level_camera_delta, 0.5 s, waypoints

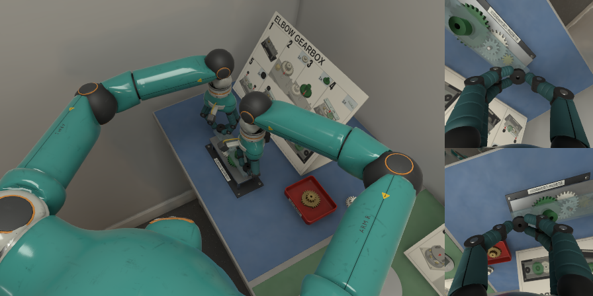R 62 791 507, -2 100 1, -29 -1 96, 16, tips 0 -17 144, 12 16 146, -12 16 146. L -14 791 646, -1 100 0, -94 -1 35, 18, tips 0 18 145, 12 -16 145, -12 -18 146. Base. Camera 895, -1 81 58, 100 1 0

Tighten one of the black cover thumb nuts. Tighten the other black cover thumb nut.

R498501501497621501485t500518492i500486495m500486495 L502501501499621500485t500483493i500512496m500513495
